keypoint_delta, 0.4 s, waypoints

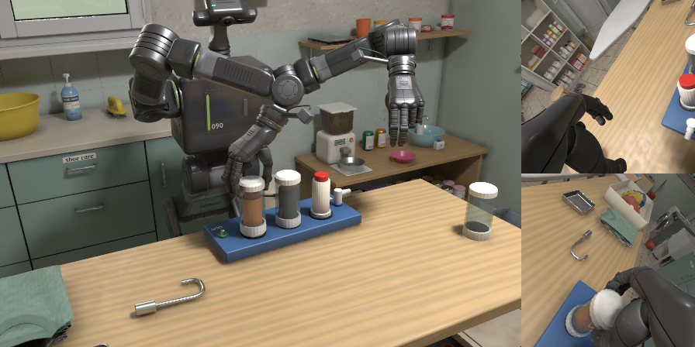R -35 434 955, 0 100 0, -88 0 -47, 49, tips 15 14 124, 23 78 126, 5 77 125, -10 43 56, -22 41 51. L 300 362 1068, 0 100 0, 10 0 99, 60, tips 15 -10 124, 23 -84 126, 6 -84 125, -10 -40 66, -21 -39 60. Camera 576, -1 39 92, 100 3 0

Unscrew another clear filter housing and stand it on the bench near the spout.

R500500500472501511528501489t502536490i499483497m500483495r500500500l501499501 L500500500500501505500501496t500501500i500500500m500500500r499500500l500500500
